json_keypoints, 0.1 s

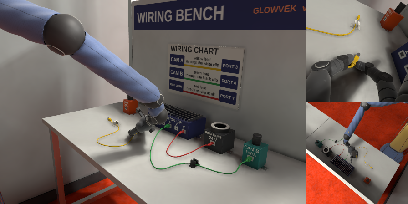R 795 -473 26, 14 83 -55, 96 3 29, 63, tips 0 -19 177, 15 127 155, -15 6 174. Base. Camera 87 -1428 518, 63 73 -28, 76 -65 1
{"arm": {"points": [778.9, -572.3, 91.2, 755.6, -474.5, 13.6, 835.2, -471.8, 37.7], "thumb": [0.0, -19.2, 177.2], "index": [15.2, 126.6, 154.9], "middle": [-15.2, 6.4, 173.6]}, "base": [0.0, 0.0, 0.000]}

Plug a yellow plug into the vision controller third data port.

{"arm": {"points": [779.0, -572.2, 91.2, 761.9, -474.2, 15.5, 829.1, -472.0, 35.8], "thumb": [0.0, -17.3, 171.7], "index": [15.2, 127.2, 155.2], "middle": [-15.2, -11.5, 163.7]}}
